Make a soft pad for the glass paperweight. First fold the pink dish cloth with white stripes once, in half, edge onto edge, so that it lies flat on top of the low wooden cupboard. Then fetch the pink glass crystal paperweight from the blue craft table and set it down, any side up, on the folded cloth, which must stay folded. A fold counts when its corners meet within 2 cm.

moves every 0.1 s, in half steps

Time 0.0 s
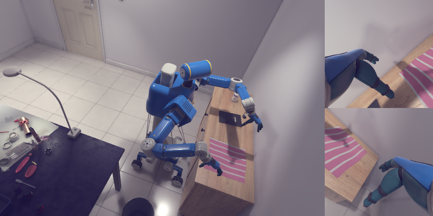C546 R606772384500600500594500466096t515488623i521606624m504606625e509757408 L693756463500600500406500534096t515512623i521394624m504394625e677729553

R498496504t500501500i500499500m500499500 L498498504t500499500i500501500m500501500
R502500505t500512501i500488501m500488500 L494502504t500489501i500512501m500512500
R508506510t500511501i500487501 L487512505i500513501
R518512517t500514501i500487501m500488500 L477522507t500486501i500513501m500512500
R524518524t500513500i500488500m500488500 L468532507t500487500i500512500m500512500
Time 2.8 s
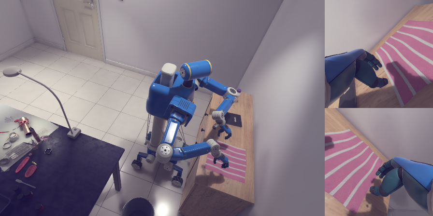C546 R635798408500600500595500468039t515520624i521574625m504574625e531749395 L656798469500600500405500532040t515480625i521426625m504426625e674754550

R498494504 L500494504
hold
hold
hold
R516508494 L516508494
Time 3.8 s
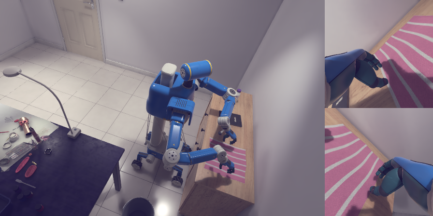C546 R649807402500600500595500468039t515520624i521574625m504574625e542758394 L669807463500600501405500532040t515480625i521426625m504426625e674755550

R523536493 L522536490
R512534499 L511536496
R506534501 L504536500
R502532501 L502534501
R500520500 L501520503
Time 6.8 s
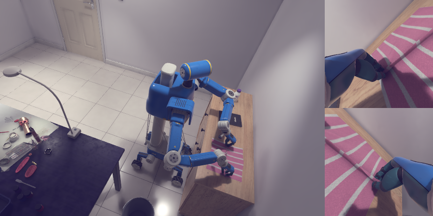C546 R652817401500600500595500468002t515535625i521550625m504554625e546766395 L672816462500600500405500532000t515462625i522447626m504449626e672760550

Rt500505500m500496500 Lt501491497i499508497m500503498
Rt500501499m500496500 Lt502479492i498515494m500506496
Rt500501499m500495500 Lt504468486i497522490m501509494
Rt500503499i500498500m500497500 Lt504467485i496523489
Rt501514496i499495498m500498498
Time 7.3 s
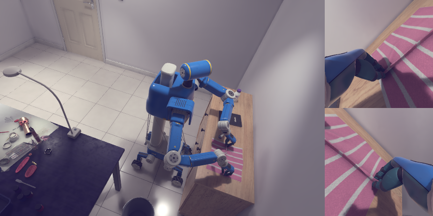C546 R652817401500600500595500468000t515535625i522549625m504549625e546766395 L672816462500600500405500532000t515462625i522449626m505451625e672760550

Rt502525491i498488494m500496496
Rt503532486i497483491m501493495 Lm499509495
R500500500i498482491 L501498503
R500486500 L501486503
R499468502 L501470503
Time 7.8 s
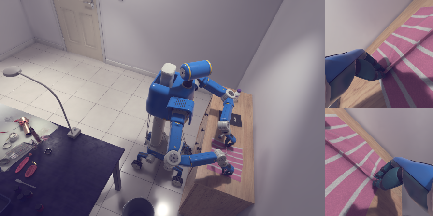C546 R651816401500600500595500468000t516538624i522550625m505549624e546766395 L672816462500600500405500532000t515462625i523449626m504451625e673760550

R499450502 L499452502
R497440503 L499442502
R497444503 L499446502
R499456502 L498458504
R499474502 L499474502
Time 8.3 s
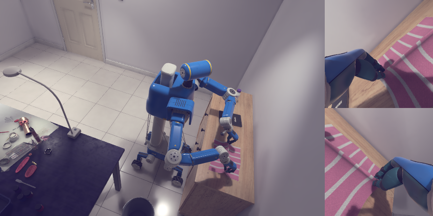C546 R651805401500600500595500468000t516538624i522551625m505549624e546760393 L672805462500600500405500532000t515461625i523449626m504451625e674755550

L499488502
R499494502
hold
hold
R483474508 L483474508e503486499
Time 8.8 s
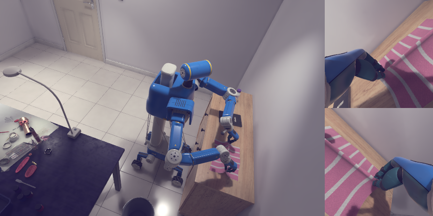C546 R652804401500600500595500468000t516538624i522551625m505549624e546759393 L672804462500600500405500532000t515461625i523449626m504451625e674754550

R466450513 L466450513e504474495
R448422518 L449422520e505464494
R437410522 L438410524e503460488
R435402525 L435402525e506426487
R441410523 L442410522e505398485
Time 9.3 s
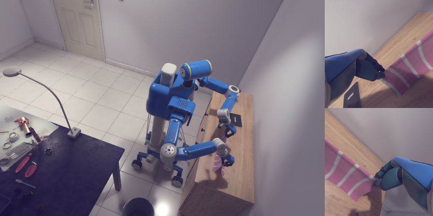C546 R640786405501600500595499468000t516538624i522551625m505549624e535744393 L660787465500600500405500532000t515461625i523449626m504451625e675744548

R477446511 L478446510e503408495
R518486495 L518486495e501440503
R559518481 L559518481e504482511
R581532471e573514481 L582532474e504508511
R594534468 L594536473e503516508
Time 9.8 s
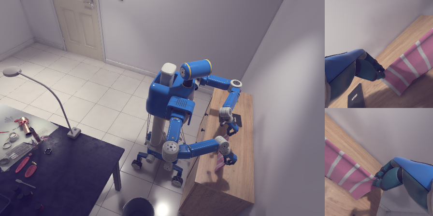C546 R645783403500600500595500468000t516538624i522551625m505549624e541739392 L666783463500600500405500532000t515461625i523449626m504451625e676732549

R596536469 L597536472e503530503
R589540475 L589542470
R576554478 L577558476
R566566480 L568568481
R559570481 L560572484
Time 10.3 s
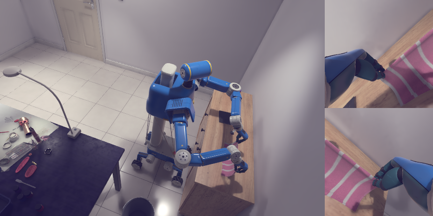C546 R666796396499600501595501468000t516538624i522551625m505549624e561757391 L687796457500600501405499532000t515461625i523449626m504451625e675740548

R551566484 L551566484
R545556488 L543558487
R538546489 L538546489
R533538491 L533540491
R520524494 L520524496
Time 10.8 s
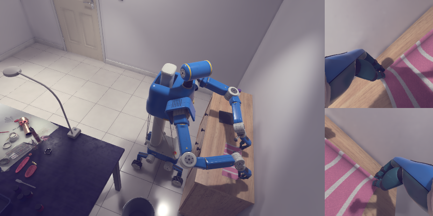C546 R678810392500600500595500468000t516538624i522551625m505549624e571766395 L698810453500600501405500532000t515461625i523449626m504451625e673748545

L507510499
hold
L498496504
hold
hold
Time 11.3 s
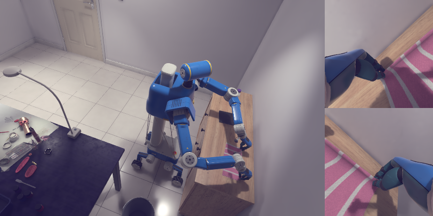C546 R679812392500600500595500468000t516538624i522551625m505549624e572767395 L699812453500600500405500532000t515461625i523449626m504451625e673749544

R502496501 L501496503
Rt502521491i498488494m499498498 L502496501t503476489i497515493m501503497
R504494502t500504497i499504499m499509500 L504496500t501494496i498499498m500492499
R504494500t500491500i500512500m499512500 L504496500t500509499i499489500m500485501
R507494499t500487501i501516501m500514502 L506494501t500513500i499485500m500487501
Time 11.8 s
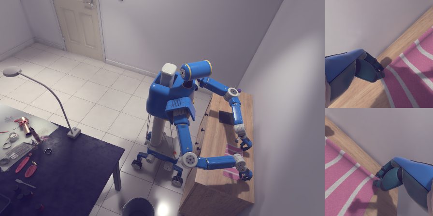C546 R680811392500600500595500468001t515539623i521555625m504555624e573767395 L700812452500600500405500532001t515461623i521445625m504444624e673749544

R509494500t500486502i501513501m500512502 L509494500t501515501i499485499m500488501
R512492499t500494501i500506500m500507501 L512492497t500507500i500493499m500494500
R514494498 L515494496i500498500m500497500
R517506497i500499500 L517506497t500499500i500501501e494500489
R520518496 L517520497e491506485
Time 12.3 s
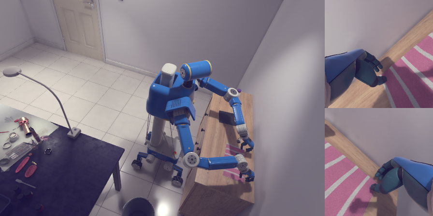C546 R683812391500600500595500468025t515527625i521567625m504567625e576767396 L703811451500600500405500532026t515473624i521433625m504433625e672749543

R520524494 L518526495i500501500
R518520495 L518522495
R512510499
R504494502 L504492502
R497466503 L497466503
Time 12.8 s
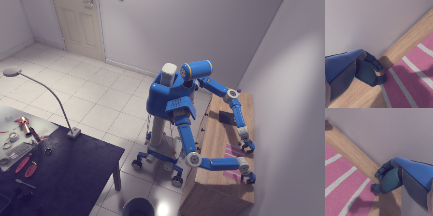C546 R687816389500600500595500468024t515527625i521566626m504567625e580769398 L707816450500600500405500532025t515473624i521434625m504433625e671751540

R492438507 L492440507
R486420520 L486422525
R479420541 L484420550
R473434563 L481434579e531462580
R471452581 L477452604e530470602
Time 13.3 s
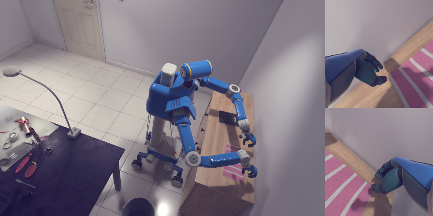C546 R683800396500600500595500468024t515527625i521566626m504567625e577763395 L704800458501600500405501532025t515473624i521434625m504433625e676743551

R470464590 L475466616e524478610
R469466591 L475468621e516480613
R469468591 L476468619501502503500e509474614
R467468591e509498500 L476470619
R467468591 L474472618
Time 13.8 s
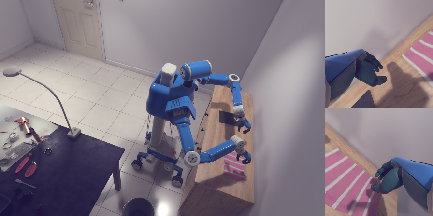C546 R676793417500600500595500468024t515527625i521566626m504567625e576763395 L698793486500600500406500533025t515473624i521434625m504433625e680737578

R469464591 L476468619
R468470593 L474470618
R469468591500502500500 L476468619
R469468591 L476470619
R469468587 L477470613500502500500
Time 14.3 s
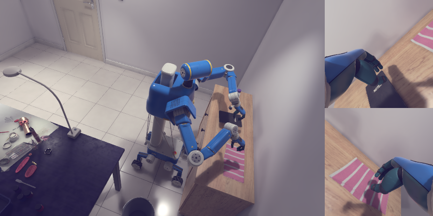C546 R668785439501600500594499467024t515527625i521566626m504567625e583763396 L693785514500600500406500533025t515473624i521434625m504433625e672730607

R473474573 L480474596
R480480557 L484480574
R488488532 L491488540
hold
hold
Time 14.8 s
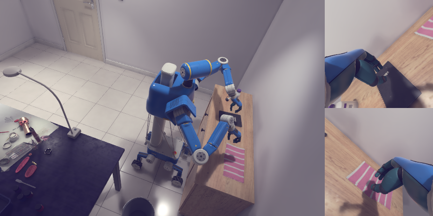C546 R664781451501600499594499467024t515527625i521566626m504567625e590763399 L689782530500600499406500534025t515473624i521434625m504433625e663726622

hold
hold
hold
hold
B497500498
B492500494
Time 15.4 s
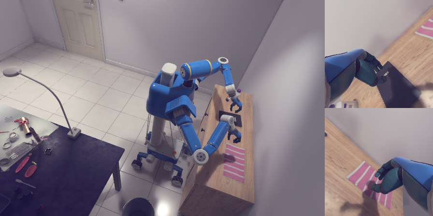C546 R664782451500600500594500467024t515527625i521566626m504567625e589763399 L690782529500600500406500534025t515473624i521434625m504433625e662726622

R497496501 B487499490
B481498486
B475498482
B470498478
B465498474
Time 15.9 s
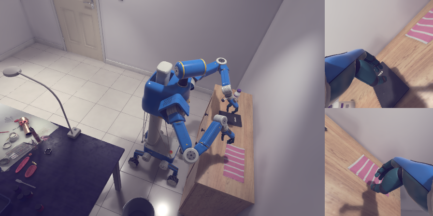C546 R649782448500600500592500461024t515527625i521566626m504567625e572763401 L679782525500600500408500539025t515473624i521434625m504433625e657726619

L497496503 B460498471
B456498468
B451498464
B447498461
B443498458
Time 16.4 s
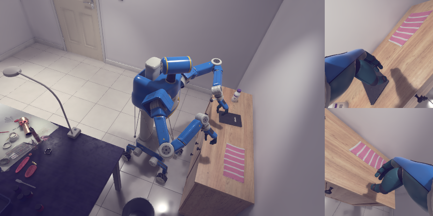C546 R614782445500600500586500450024t515527625i521566626m504567625e532763408 L654782518500600500414500551025t515473624i521434625m504433625e644726614

B440498456
B436498453
B434498451
B431498450
B428498447
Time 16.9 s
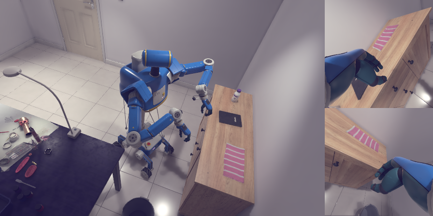C546 R566782449500600500576500435024t515527625i521566626m504567625e478763427 L617782513500600500424500565025t515473624i521434625m504433625e625726610

B428498446
B426498445
B426498446
B426498446
B425498444
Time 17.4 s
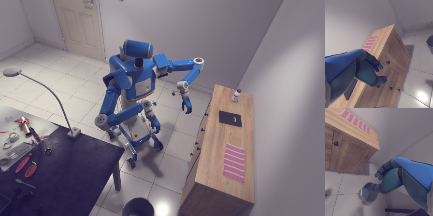C546 R512782464500600500562499421024t515527625i521566626m504567625e422763460 L576782516500600500439500579025t515473624i521434625m504433625e603726609

B425498445
B426498446
B428498447
B429498448
B433498450
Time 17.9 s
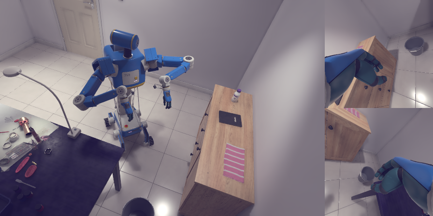C546 R463782489500600499544499410024t515527625i521566626m504567625e374763504 L536781528500600500456500590025t515473624i521434625m504433625e581726613

B435498452
B438498454
B441498456
B445498459
B448497462
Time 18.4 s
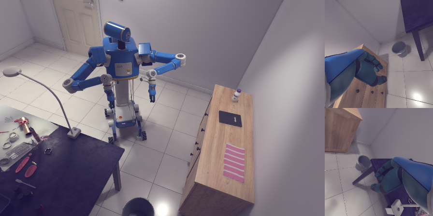C546 R426782517500600499529499404024t515527625i521566626m504567625e341763547 L505782543500600500472500596025t515473624i521434625m504433625e564726619

B452497466
B457498468
B462499472
B468498476
B472498479
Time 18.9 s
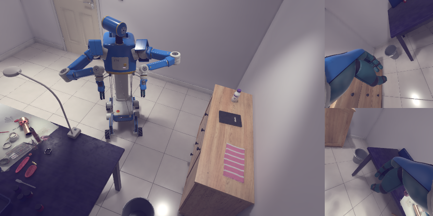C546 R405781540500600499517499402024t515527625i521566626m504567625e324763579 L486781557500600500483500599025t515473624i521434625m504433625e553726625

B478499484
B483499488
B489499492
B494499495
B499497496
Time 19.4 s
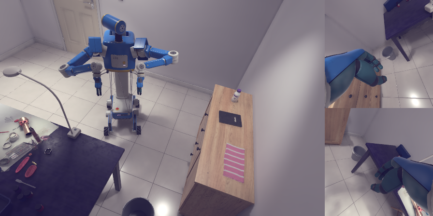C546 R398781549500600499513499401024t515527625i521566626m504567625e318763591 L479782562500600500487500599025t515473624i521434625m504433625e549726628

B504491493
B509481486
B512471479
B515462472
B517455466
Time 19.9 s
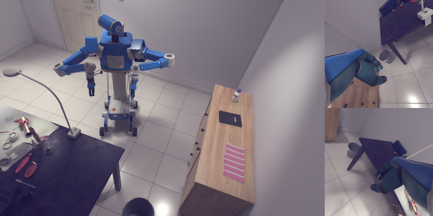C546 R380781544499600499507500400024t515527625i521566626m504567625e301763592 L462782552499600500493500600025t515473624i521434625m504433625e535726613

R490498502501500498500 B520448461
B522443458
B524439454
B524437452
B524436452
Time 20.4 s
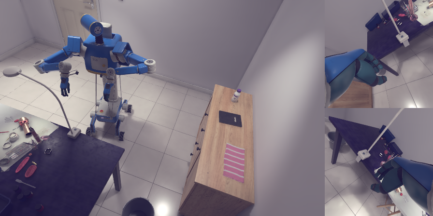C546 R328782538500600500491500400024t515527625i521566626m504567625e260763597 L411782532500600500509500600025t515473624i521434625m504433625e493726581

B524436452
B523439454
B521444457
R503496503 B519448461
B517454465
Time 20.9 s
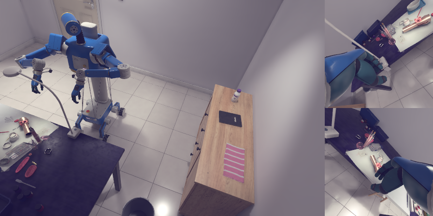C546 R275782540500600500474500403024t515527625i521566626m504567625e218763610 L355782522500600500526500597025t515473624i521434625m504433625e446726556

B515463471
B512471477
B508480485
B504490493
hold
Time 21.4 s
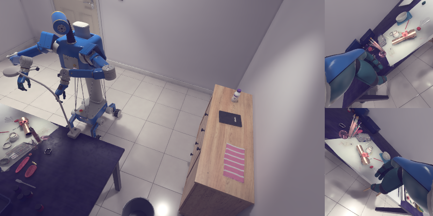C546 R251782545501600500467500405024t515527625i521566626m504567625e201763618 L330782520500600500533500594025t515473624i521434625m504433625e424725548

hold
hold
hold
hold
hold
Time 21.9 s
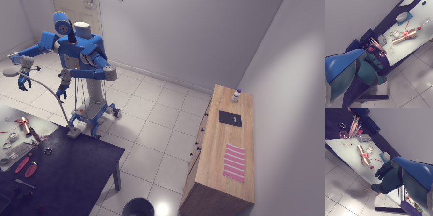C546 R253782544500600500467500405024t515527625i521566626m504567625e201763618 L332782520500600500533500594025t515473624i521434625m504433625e424726547

hold
hold
hold
hold
hold
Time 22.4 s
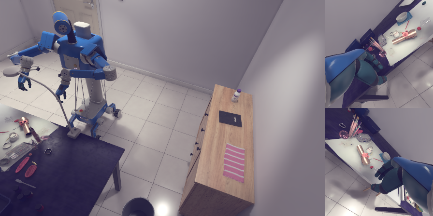C546 R253782544500600500467500405024t515527625i521566626m504567625e200763618 L331782520500600500533500594025t515473624i521434625m504433625e424726548

hold
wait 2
L494506480499490502500t500506500i500494500m500494500
L488518455500480504500t500518500i500482500m500485500
L484530429501470507500t500518500i500482500m500484500
L482536415500464509500m500488500
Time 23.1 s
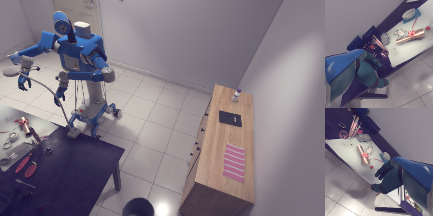C546 R253781544500600500467500405024t515527625i521566626m504567625e201763618 L330785512497600500522500598051t515486625i521419626m504421625e420729544

L479538407498460508500m500494500
L476536408498458508500e445534466
L476536408498458508500e442530469
L477536410498458510500
L478536415498460510500
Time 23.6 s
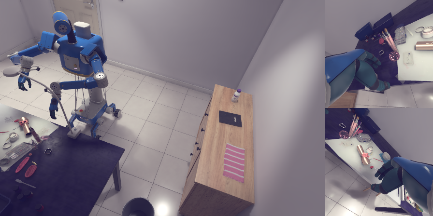C546 R253782544500600500467500405024t515527625i521566626m504567625e201763618 L324795489490600498487500599062t515492624i521415625m504415625e407738537

L477534421498462508500
L476534423499476506500
L475534425498488504500
L473536426
L471538429e434522490
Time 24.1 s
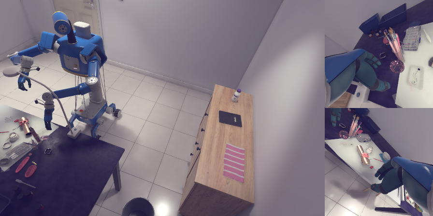C546 R253782544500600500467500405024t515527625i521566626m504567625e201763618 L318804469486599496469499595062t515492624i521415625m504415625e392746532

L472534436
L476526447
L486514469
hold
hold
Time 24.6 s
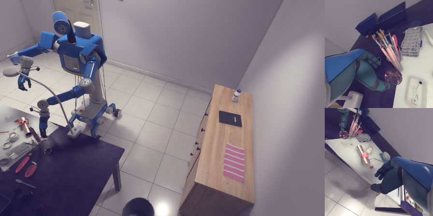C546 R253782544500600500467500405024t515527625i521566626m504567625e201763618 L313811459487599496469500595062t515492624i521415625m504415625e381749531

L501496503
hold
L497508501500502500500
L492528498500504500500
L488544497500506500500
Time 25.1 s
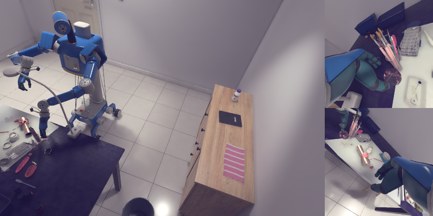C546 R253782544500600500467500405024t515527625i521566626m504567625e201763618 L312813458486599496471500596062t515492624i521415625m504415625e381750531

L488548497
L490546498
L494542499500502500500
L496540500
L497538501
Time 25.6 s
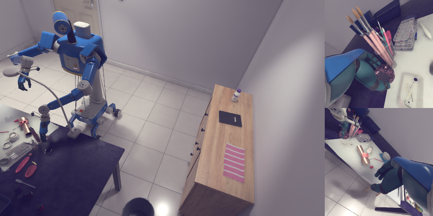C546 R253782544500600500467500405024t515527625i521566626m504567625e201763618 L310824457486599497473500596062t515492624i521415625m504415625e376757533

L497530503
L497514501
Le490494498
hold
hold
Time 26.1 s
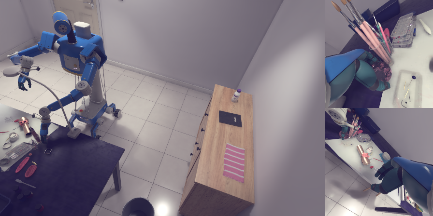C546 R253782545500600500467500405024t515527625i521566626m504567625e201763618 L309829457487599496473500596062t515492624i521415625m504415625e374758533

hold
Lt500494500i500505500m500505500
hold
Lt500494500i500505500
Lt500495500i500505500m500505500
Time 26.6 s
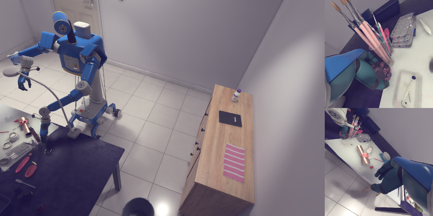C546 R253782544500600500467500405024t515527625i521566626m504567625e201763618 L309829457487599496473500596052t515486624i521420625m504419625e374758533

Lt500501500i500505500
Li500505500m500505500
Li500505500m500505500
Li500505500
Li500505500m500504500
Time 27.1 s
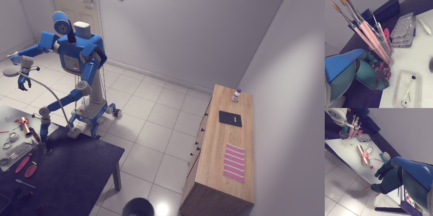C546 R253782544500600500467500405024t515527625i521566626m504567625e201763618 L309829457487599496473500596046t515487624i521428625m504426625e374758533

Li500505500m500504500
Li500505500m500504501
Li500506500m500504501
Li500501500m500504500
Lm500505500
